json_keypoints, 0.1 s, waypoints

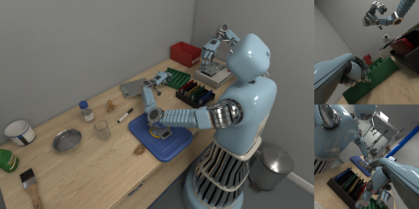R 401 -227 1115, -2 14 -99, -17 97 14, 108, tips 16 23 127, 26 156 127, 7 155 127, -9 63 71, -21 60 63. L 605 -65 947, 6 -48 -87, -12 86 -49, 3, tips 16 -78 126, 25 -99 127, 8 -97 127, -9 -61 60, -22 -62 52. Camera -133 725 1736, 54 -49 -69, -69 -72 -2
{"right": {"points": [403.0, -244.5, 1234.0, 411.8, -289.8, 1106.1, 389.6, -165.1, 1124.4], "thumb": [16.0, 22.8, 126.6], "index": [25.6, 155.5, 127.4], "middle": [7.2, 154.9, 127.4], "ring": [-9.2, 63.0, 71.1], "little": [-20.8, 60.5, 62.7]}, "left": {"points": [597.6, -6.5, 1051.3, 603.2, -54.5, 940.9, 606.0, -74.8, 952.3], "thumb": [16.5, -77.9, 126.1], "index": [24.9, -98.5, 127.2], "middle": [8.2, -97.0, 126.8], "ring": [-9.1, -61.4, 60.0], "little": [-21.7, -61.8, 51.6]}}

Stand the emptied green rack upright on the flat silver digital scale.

{"right": {"points": [402.7, -244.3, 1234.2, 411.6, -289.6, 1106.2, 389.2, -164.9, 1124.5], "thumb": [16.1, 21.9, 126.5], "index": [26.0, 154.9, 127.3], "middle": [6.8, 154.5, 127.5], "ring": [-9.3, 63.1, 70.7], "little": [-20.3, 60.6, 62.8]}, "left": {"points": [596.3, -5.9, 1068.4, 603.4, -56.5, 959.4, 605.6, -73.7, 969.4], "thumb": [18.3, -96.6, 117.8], "index": [22.7, -86.8, 122.5], "middle": [6.2, -85.3, 121.6], "ring": [-9.7, -62.8, 59.3], "little": [-21.2, -62.2, 50.6]}}
